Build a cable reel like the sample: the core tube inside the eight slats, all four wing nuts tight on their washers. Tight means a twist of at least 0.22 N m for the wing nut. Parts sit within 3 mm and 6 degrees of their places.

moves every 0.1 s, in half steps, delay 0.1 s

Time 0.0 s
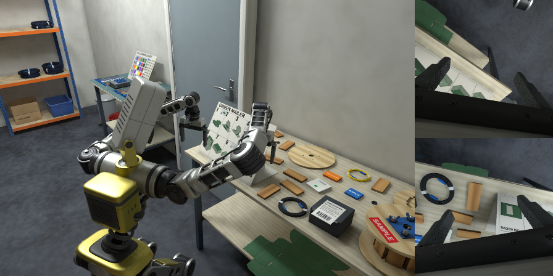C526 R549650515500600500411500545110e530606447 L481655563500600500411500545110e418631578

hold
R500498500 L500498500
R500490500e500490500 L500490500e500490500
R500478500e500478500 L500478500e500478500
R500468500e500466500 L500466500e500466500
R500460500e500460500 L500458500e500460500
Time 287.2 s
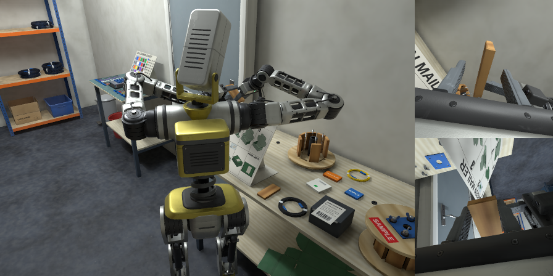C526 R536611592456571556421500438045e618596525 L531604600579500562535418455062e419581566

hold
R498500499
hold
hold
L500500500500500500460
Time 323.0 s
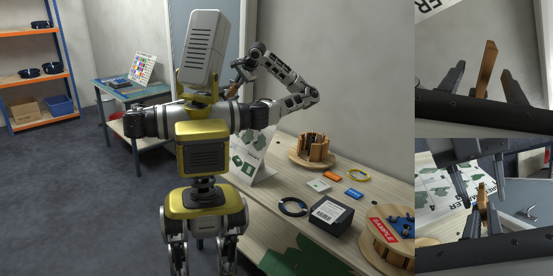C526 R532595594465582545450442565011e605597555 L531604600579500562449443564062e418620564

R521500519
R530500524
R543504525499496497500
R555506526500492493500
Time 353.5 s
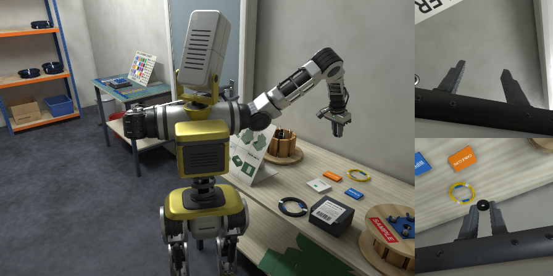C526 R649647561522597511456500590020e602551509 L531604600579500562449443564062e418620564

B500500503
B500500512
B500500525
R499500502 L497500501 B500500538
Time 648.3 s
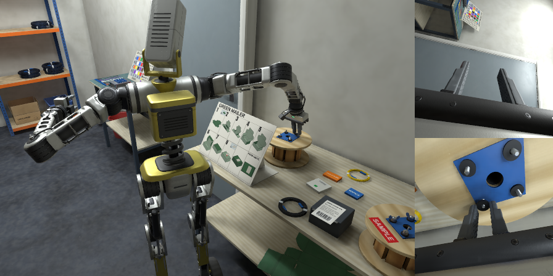C526 R614662598519597515438500579021e571568539 L330614605506500600500400500050e351614483

R500502500
R499506502
R499510502
R500510500
R500510500
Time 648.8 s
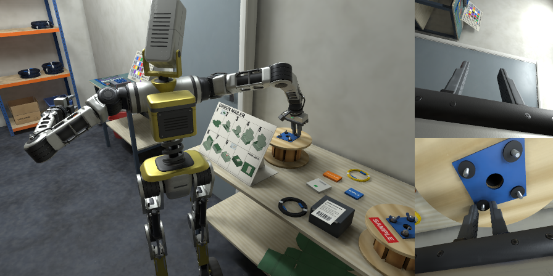C526 R614663598519597515438500579021e571568539 L330614605506500600500400500050e351614483

hold
R500504500
hold
R500502500
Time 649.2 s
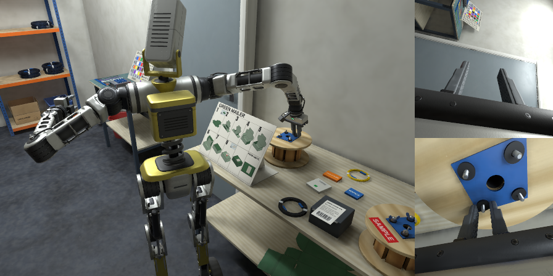C526 R614664598519597515438500579021e572569540 L330614605506500600500400500050e351614483

hold
hold
R500500500500500500514
R500500500500500500511
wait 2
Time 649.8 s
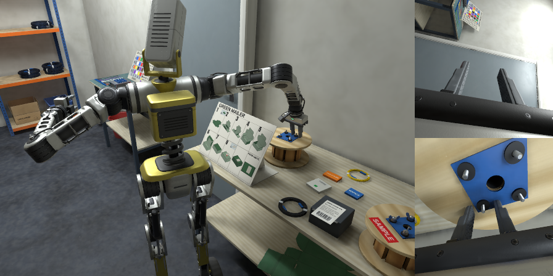C526 R614664598519597515438500579035e572569540 L330614605506500600500400500050e351614483

hold
hold
hold
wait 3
R500494500
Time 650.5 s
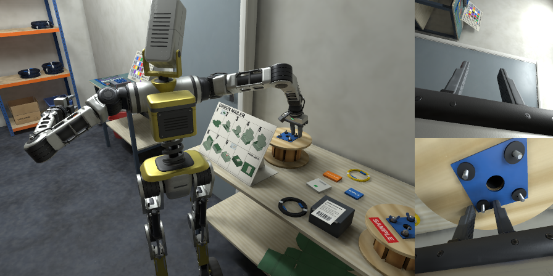C526 R614664598519597515438500579032e572569540 L330614605506500600500400500050e351614483

R499486502
R497478508
R494474517
R487472532
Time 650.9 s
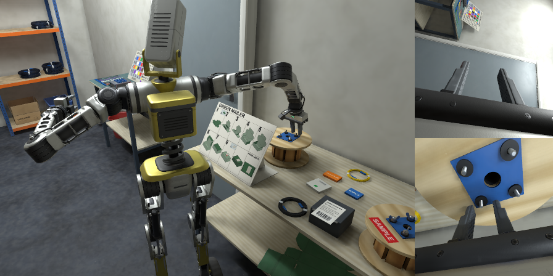C526 R613661599519597515438500579032e571568539 L330614605506500600500400500050e351614483

R481476547500500500504
R475486560500502500500
R470494569499504502500
R469500573498508506500e521512552
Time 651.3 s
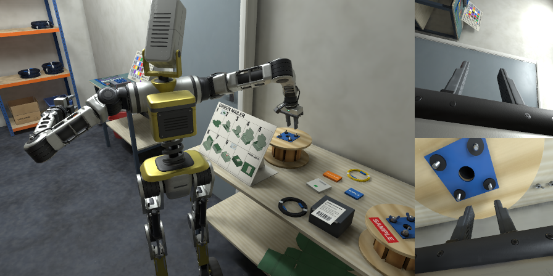C526 R609657609519597514439500579036e573565544 L330614605506500600500400500050e351614483

R472504573497510508500
R471506574496512507500
R469508573496512507500
R468506575496512507500
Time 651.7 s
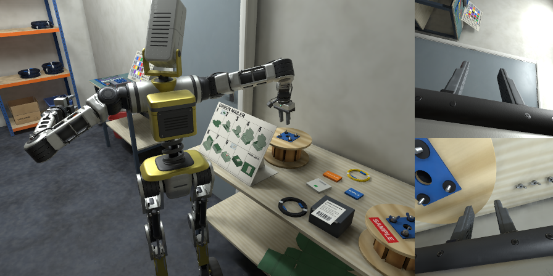C526 R602658625515598510446500584036e577568557 L330614605506500600500400500050e351614483

R471504574497512508505
R469504573496512509500
R468506572495514508503
R468506572496514507500
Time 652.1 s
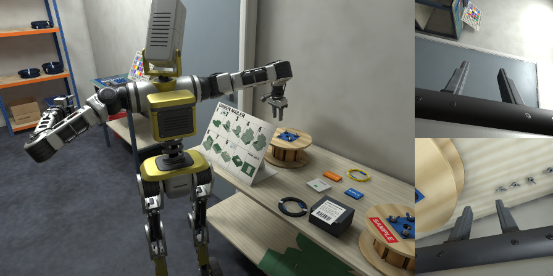C526 R596659641510599506454499589039e579573571 L330614605506500600500400500050e351614483

R469506573497512508500
R471506571497512508500
R471508571496512507500
R471512571496510507500
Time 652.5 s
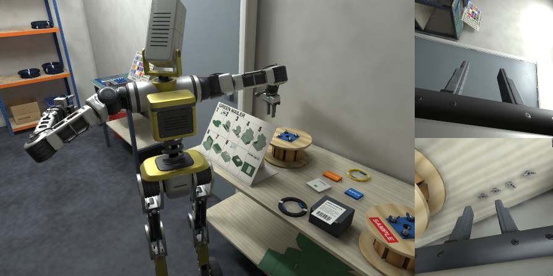C526 R589660657504600502463499593039e579581586 L330614605506500600500400500050e351614483

R470518569498510506505
R471526567500508504500
R475534565499504502500
R477542561500500500497
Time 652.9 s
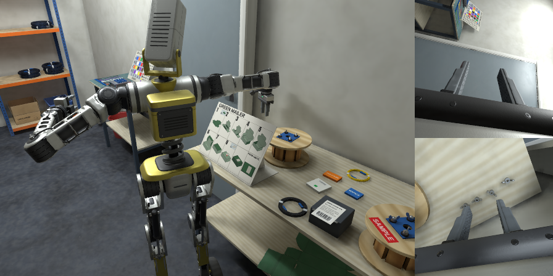C526 R583665671500600500469500595044e574590600 L330614605506500600500400500050e351614483

R478548557
R481550547501500498500
R488552537
R494552524
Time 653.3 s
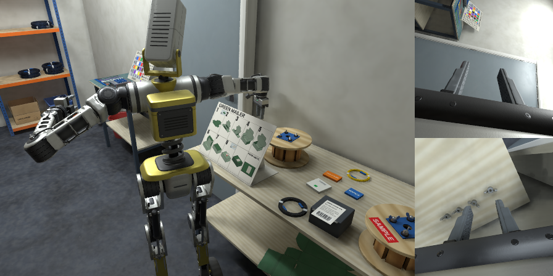C526 R579675683500600500469500595041e565599614 L330614605506500600500400500050e351614483

R496552514
R497548505
R496540502
R497528501
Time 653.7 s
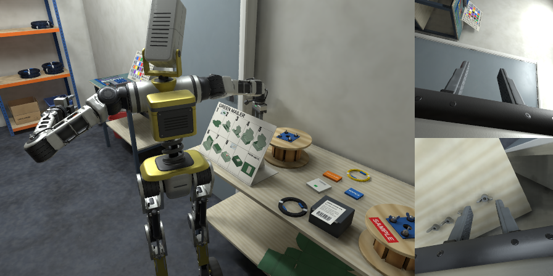C526 R578686685500600500469500595041e558606620 L330614605506500600500400500050e351614483

R499518502
hold
hold
hold
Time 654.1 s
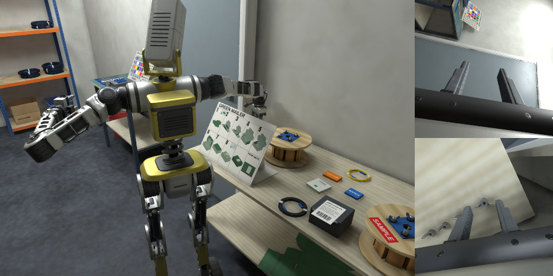C526 R578689685500600500469500595041e555609621 L330614605506500600500400500050e351614483

hold
R502502501
R502502501500502500500
R500504500500504500500
R500506500500506500500
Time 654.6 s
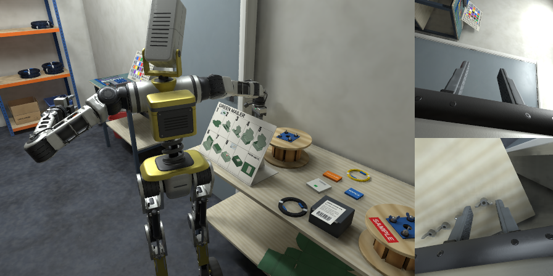C526 R578689686500600500470500595041e555609622 L330614605506500600500400500050e351614483

R500508500500506500500
R500510500500504500500
R501512498500502500500
R501516498500502500500
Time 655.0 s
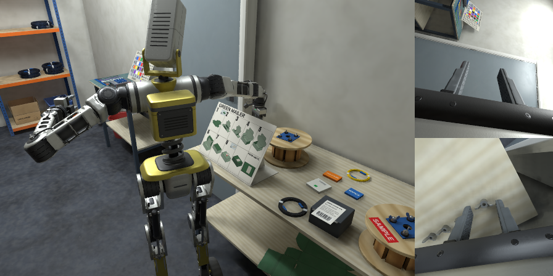C526 R578691685500600500473500596041e554610622 L330614605506500600500400500050e351614483

R501516498
R498514499
R499510502
R499508502
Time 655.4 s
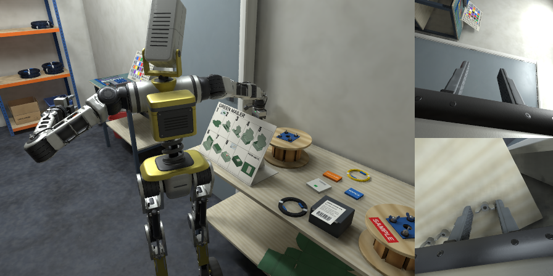C526 R578694685500600500474500597041e552612623 L330614605506500600500400500050e351614483

hold
hold
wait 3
R502498501
hold
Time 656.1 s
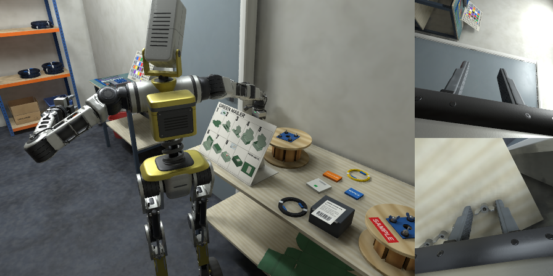C526 R578695685500600500474500597041e550613624 L330614605506500600500400500050e351614483

hold
hold
R500500500500496500496
R499500502500494500500
hold
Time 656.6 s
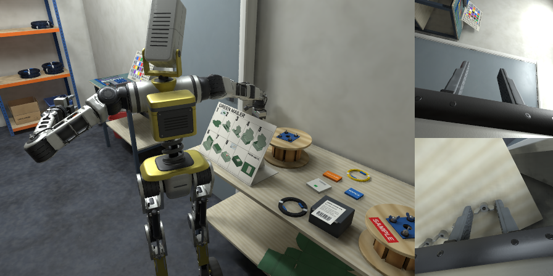C526 R578695685500600500473500596037e550613624 L330614605506500600500400500050e351614483

hold
hold
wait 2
R500500500500500500463
hold
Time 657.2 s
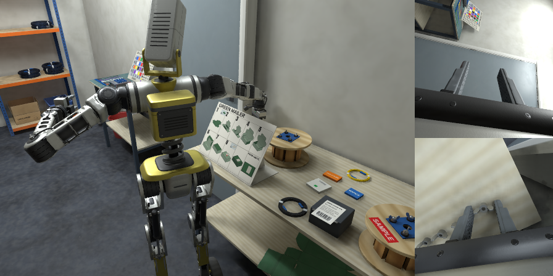C526 R578695686500600500471500596037e549613625 L330614605506500600500400500050e351614483

hold
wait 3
R500496500
R500492500
R501482498
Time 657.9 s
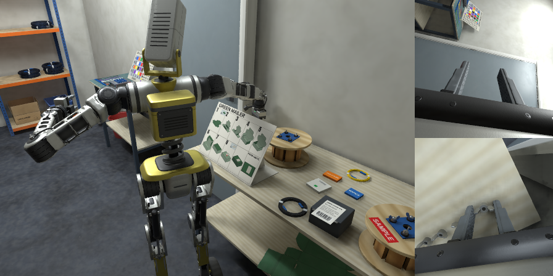C526 R578694686500600500471500596033e550613625 L330614605506500600500400500050e351614483

R498474499499498502500
R499462497499494502500e532466483
R499452497500490500500e539458477
R501442491500482500500
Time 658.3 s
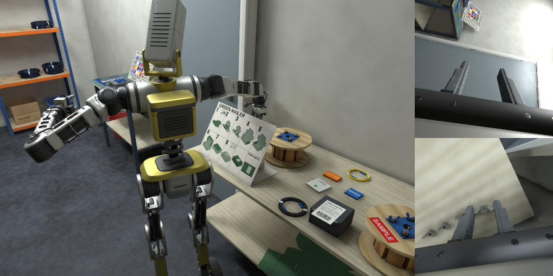C526 R578688685500600500468500595033e555609622 L330614605506500600500400500050e351614483

R501438491500474500500
R504442483500470500500
R506448476500468500500
R512456467500464500500
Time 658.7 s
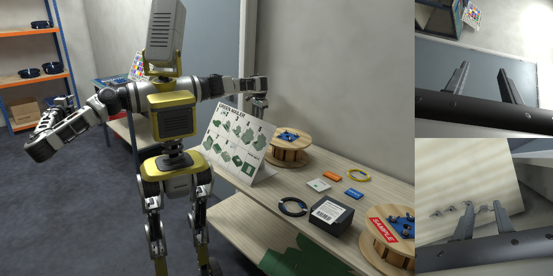C526 R578675682501600500451500587033e563600616 L330614606506500600500400500050e351614483

R517464463499464502500
R519470460499464502500
R520472458500464500500
R521470456500464500500
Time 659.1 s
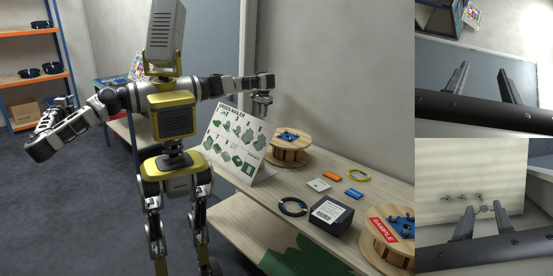C526 R582668674500600500429500571033e571594607 L330614605506500600500400500050e351614483

R518470457499462502500
R518474457499462502500
R518478457500464500500
R518482457500464500500
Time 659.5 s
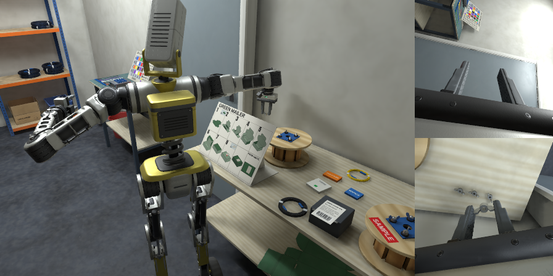C526 R586662665500600501412500548033e575588597 L330614605506500600500400500050e351614483

R518484457500464500500
R517488459500464500500
R515490458498464499500
R517492456498464499500
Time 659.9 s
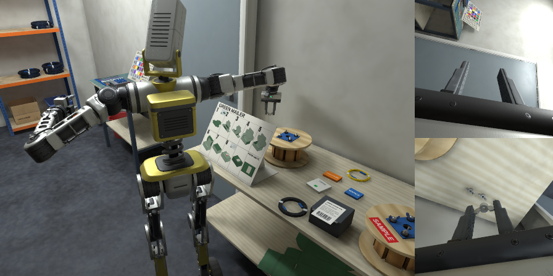C526 R590658656500600501403500523033e578583588 L330614605506500600500400500050e351614483

R518492454499464502500
R519492455499464502500
R518492457500464500500
R517492456500462500500
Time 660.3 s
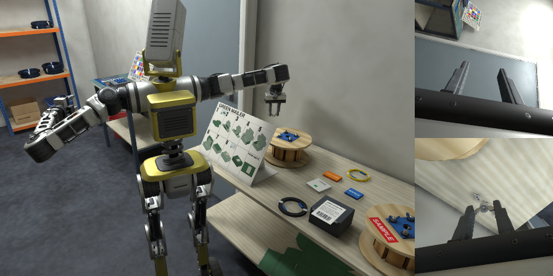C526 R593657646500600500400500496033e579578581 L330614605506500600500400500050e351614483

R518490457500462500500
R518490457500464500500
R519492455500464500500
R519494455500464500500e500494460
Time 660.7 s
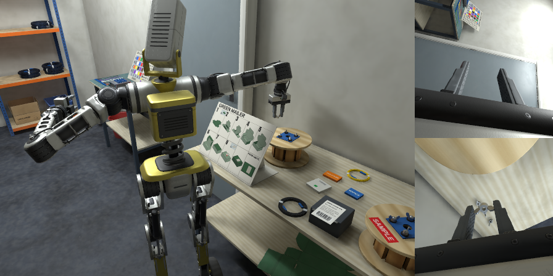C526 R597655637500600501405500469033e579574573 L330614605506500600500400500050e351614483

R518496454500464500500
R518498457500462500500
R519500460498462499500
R518500461498464499500
